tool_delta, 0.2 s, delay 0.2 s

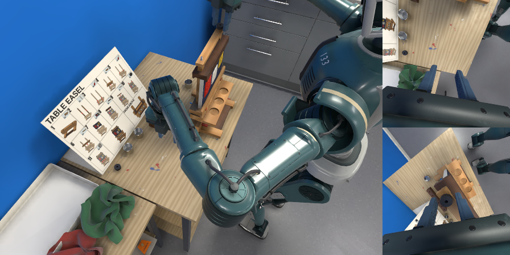R 111 521 809, -1 100 -1, 72 0 -69, 39. L -61 662 428, 0 100 0, 92 0 -38, 40. Base. Camera 921, 1 82 57, 100 -1 0

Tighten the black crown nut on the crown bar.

R499500500499500443500 L500500500 B500500500
